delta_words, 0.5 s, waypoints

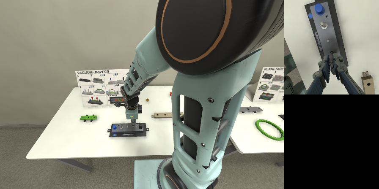R -52 571 308, 0 100 0, -3 0 100, 10. Base. Camera 675, 0 71 70, 100 0 0

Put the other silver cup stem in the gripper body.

R left 1 down 5 away 1 close 10
